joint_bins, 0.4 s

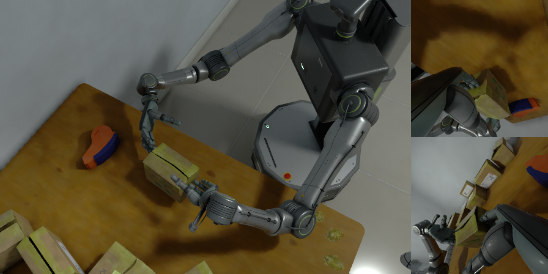R joints 62 3 51 85 -76 35, 755 117 894, -56 83 -1, 80 54 -26, 114, tips 18 -13 147, 25 124 148, 5 129 148, -15 125 145, -33 123 122. L joints 50 47 84 88 -105 163, 737 335 931, 52 -83 -21, 33 -3 94, 114, tips 18 13 147, 25 -116 151, 5 -121 150, -15 -125 145, -33 -123 122. Torso joints 494. Camera 751 829 2127, -10 -48 -87, -97 25 -3

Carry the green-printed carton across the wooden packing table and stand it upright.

125 130 118 129 131 117 255 128 128 128 128 128 128 128 125 128 128 128 128 128 128 128 127 116 122 114 127 119 225 128 128 128 128 127 128 128 126 127 128 128 128 128 128 128 128
